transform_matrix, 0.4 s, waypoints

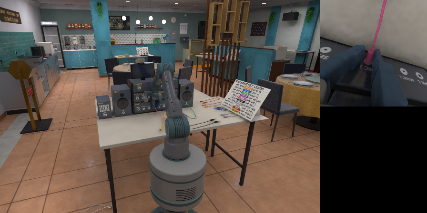R 721 4 854, 23 3 -97, -14 99 0, 21. Base. Camera -931 313 1511, 91 -20 -36, -22 -98 -1
matrix: -0.962 -0.143 0.232 0.721 -0.140 0.990 0.030 0.004 -0.234 -0.004 -0.972 0.854; gripper: 0.021
base: 0.000 0.000 0.000

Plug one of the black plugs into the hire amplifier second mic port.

matrix: -0.972 -0.079 0.220 0.654 -0.074 0.997 0.029 -0.020 -0.221 0.012 -0.975 0.931
